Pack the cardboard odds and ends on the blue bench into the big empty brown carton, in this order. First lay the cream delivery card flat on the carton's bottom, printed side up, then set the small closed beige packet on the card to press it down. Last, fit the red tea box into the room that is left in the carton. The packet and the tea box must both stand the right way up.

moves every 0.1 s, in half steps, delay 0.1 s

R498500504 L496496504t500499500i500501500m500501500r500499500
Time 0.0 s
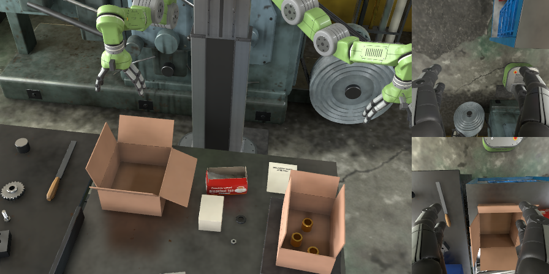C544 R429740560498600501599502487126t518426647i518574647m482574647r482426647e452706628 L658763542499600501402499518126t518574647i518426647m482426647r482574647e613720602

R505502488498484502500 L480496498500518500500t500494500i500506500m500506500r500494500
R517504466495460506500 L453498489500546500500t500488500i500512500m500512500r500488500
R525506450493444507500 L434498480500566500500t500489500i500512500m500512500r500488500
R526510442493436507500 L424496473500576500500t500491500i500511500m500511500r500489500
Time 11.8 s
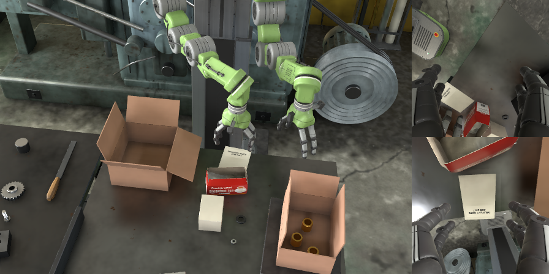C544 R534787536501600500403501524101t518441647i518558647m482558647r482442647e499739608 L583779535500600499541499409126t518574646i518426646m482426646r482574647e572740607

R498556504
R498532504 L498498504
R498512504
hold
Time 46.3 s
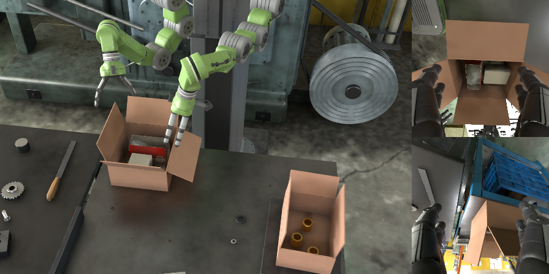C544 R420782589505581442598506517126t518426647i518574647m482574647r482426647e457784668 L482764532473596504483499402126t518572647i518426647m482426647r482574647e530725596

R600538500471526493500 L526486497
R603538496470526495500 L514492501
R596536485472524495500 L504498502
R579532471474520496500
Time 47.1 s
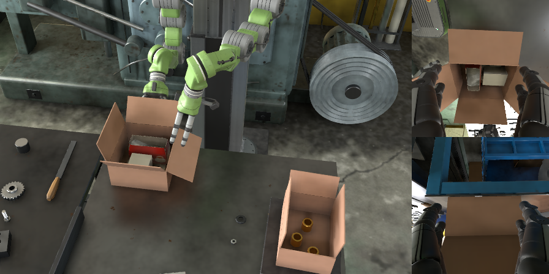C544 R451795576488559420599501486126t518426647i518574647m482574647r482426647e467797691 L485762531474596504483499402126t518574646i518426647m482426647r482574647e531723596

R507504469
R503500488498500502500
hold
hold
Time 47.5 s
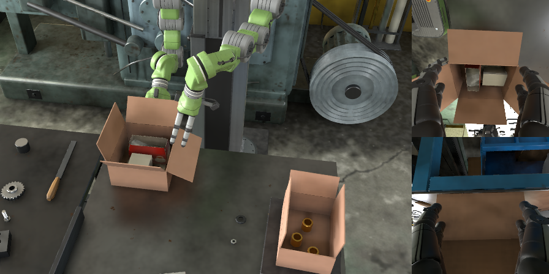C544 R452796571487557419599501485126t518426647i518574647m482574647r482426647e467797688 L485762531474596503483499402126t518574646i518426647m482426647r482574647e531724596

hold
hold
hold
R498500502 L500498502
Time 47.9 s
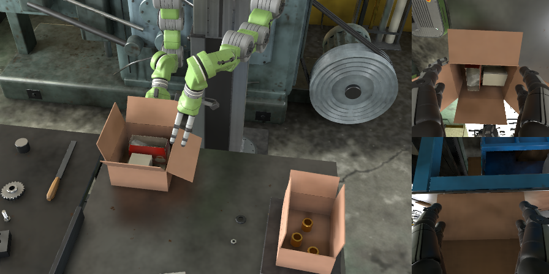C544 R452796571487557419599501485126t518426647i518574647m482574647r482426647e467797688 L485762531474596504483499402126t518574646i518426647m482426647r482574647e531724596

R498500502 L500498502
hold
hold
R503500492
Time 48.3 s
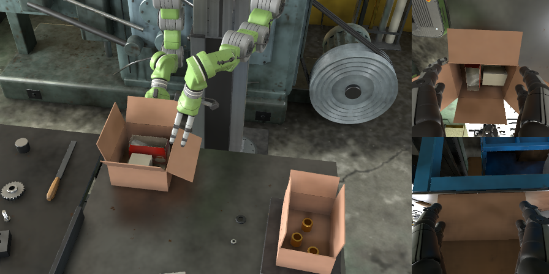C544 R451796571487557419599501485126t518426647i518574647m482574647r482426647e467797688 L485762531474596504483499402126t518574646i518426647m482426647r482574647e531723595

R504502484
R502504478
R498502474
R497500466
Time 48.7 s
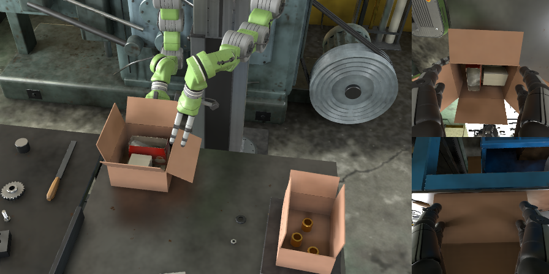C544 R451797567487558419599501485126t518426647i518574647m482574647r482425646e467798683 L485762531474596503483499402126t518574646i518426647m482426647r482574647e531723595

R496498459
R496498457
R496498457
R496498457r500501501
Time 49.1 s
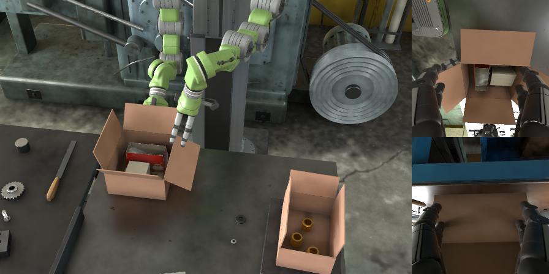C544 R450798559487558419599501485126t518426647i518574647m482574647r482425646e466798676 L485762531474596503483499402126t518574646i518426647m482426647r482574647e531723595

R496498459
R496498459r500502501
R494498461r500502500
R495498463
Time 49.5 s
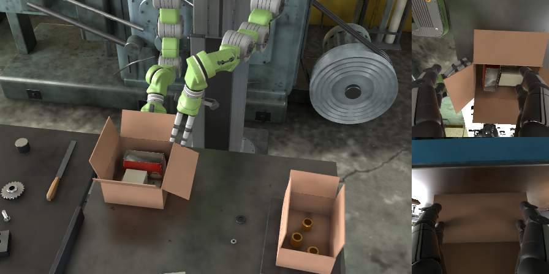C544 R449797548487557419599501485126t518426647i518574647m482574647r482426647e465797665 L485762531474596503483499402126t518574646i518426647m482426647r482574647e531723595

R497498470
R500500484m500499500
R500500496
Rr500502501
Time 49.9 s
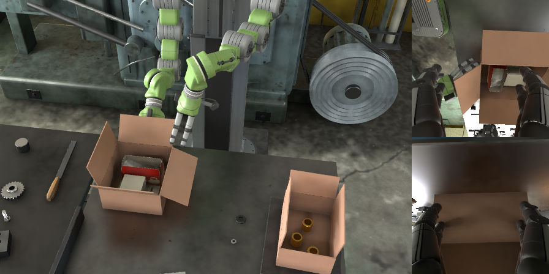C544 R448797544487557419599501485126t518426647i518574647m482575646r482426646e465796662 L485762531474596503483499402126t518574646i518426647m482426647r482574647e531723595

hold
R502498504
R506494525r500502501
R507490549r500501500
R511484569r500499500
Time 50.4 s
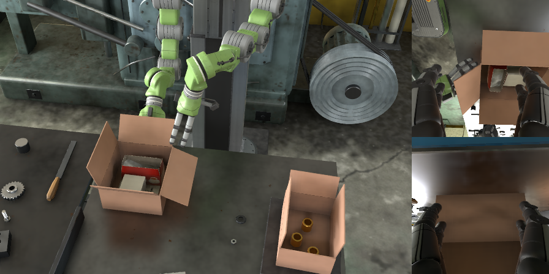C544 R449796549487558419599501485126t518426647i518574647m482574646r482428647e465797666 L485762531474596504483499402126t518574646i518426647m482426647r482574647e531723595

R515478578
R513476574
R508478561
R506484545
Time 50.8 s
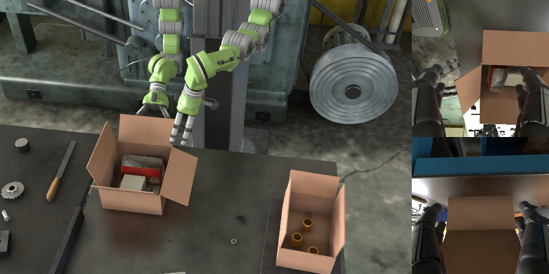C544 R451792563487557419599502485126t518426647i518574647m482574646r482426647e466797676 L485762531474596504483499402126t518574646i518426647m482426647r482574647e531723596

R505490533
R504494518
hold
hold
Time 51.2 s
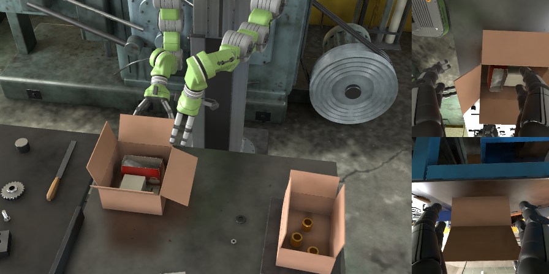C544 R452791569487557419599501485126t518426647i518574647m482574646r482426647e467797682 L485762531474596504483499402126t518574646i518426647m482426647r482574647e531723595

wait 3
R502498502
hold
hold
R502498502 L526492504e516494504
L554486507e529496507
L574482507e539496508
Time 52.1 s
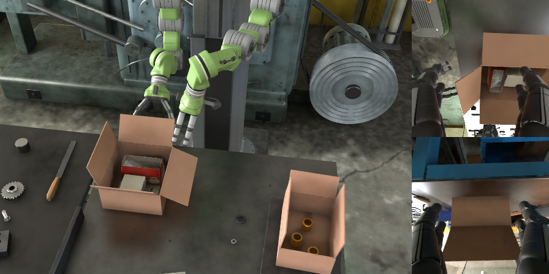C544 R452790568487557419599501485126t518426647i518574647m482574646r482426647e467796682 L490761532474596503483499401126t518574646i518426647m482426647r482574647e534723597

L582484506e542500506
L578486507e540502504
L566490508e534498505
R500498502e500500498 L548490507e525488506
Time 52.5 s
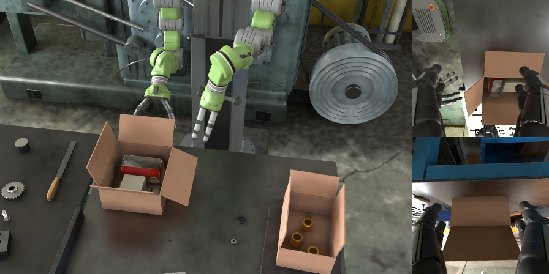C544 R452790569487558419599501485126t518426647i518574647m482574646r482426647e467796682 L506758533473596503483498401126t518574646i518426647m482426647r482574647e543724599

Re500502496 L534490503
L520492502
hold
hold
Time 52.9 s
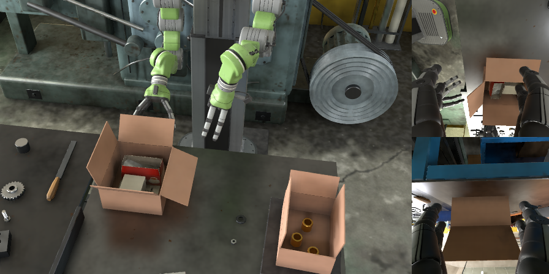C544 R452791569487558419599501485126t518426647i518574647m482574646r482426647e467796682 L510756533473596503483499402126t518574646i518426647m482426647r482574647e545722600

L500500504
hold
hold
hold
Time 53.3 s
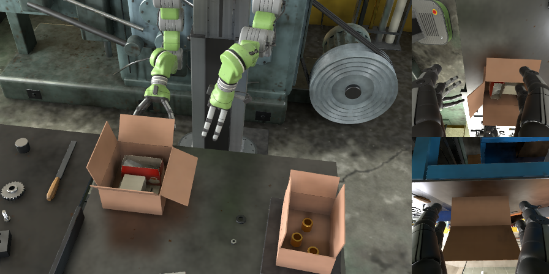C544 R452790569487557419599501485126t518426647i518574647m482574646r482426647e467796682 L510757533474596503483499402126t518574646i518426647m482426647r482574647e545722600

hold
hold
hold
hold
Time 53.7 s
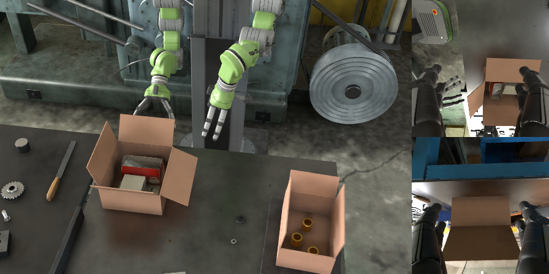C544 R452790569487558419599501485126t518426647i518574647m482574646r482426647e467796682 L510757533474596504483499402126t518574646i518426647m482426647r482574647e545722600

hold
hold
hold
hold
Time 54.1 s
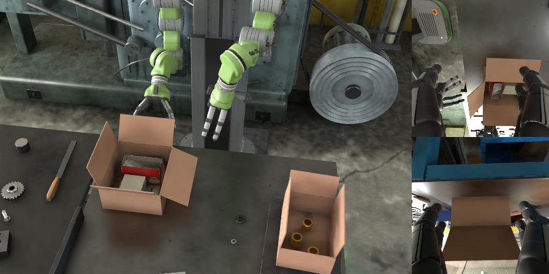C544 R452790569487558419599501485126t518426647i518574647m482574646r482426647e467796682 L510757533474596504483499402126t518574646i518426647m482426647r482574647e545722600

done
